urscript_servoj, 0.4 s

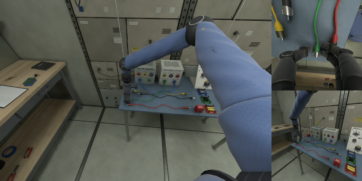R joints 99 18 -125 93 -56 6 -3, 788 -50 24, 2 2 -100, -98 21 -1, 28, tips 0 -26 177, 15 24 178, -15 24 178. Torso joints 752. Base. Camera 136 -21 756, 71 -11 -70, -16 -99 0
servoj([1.7321, 0.3098, -2.1872, 1.6242, -0.9767, 0.1101, -0.0593])
rq_move(209)
set_thumb([0.000, -0.026, 0.177])
set_index([0.015, 0.024, 0.178])
set_middle([-0.015, 0.024, 0.178])
set_torso([0.752])
set_base([0.000, 0.000, 0.0000])

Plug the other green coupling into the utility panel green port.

servoj([1.7287, 0.3089, -2.1877, 1.6218, -0.9750, 0.1080, -0.0604])
rq_move(208)
set_index([0.015, 0.025, 0.178])
set_base([0.000, 0.000, 0.0001])
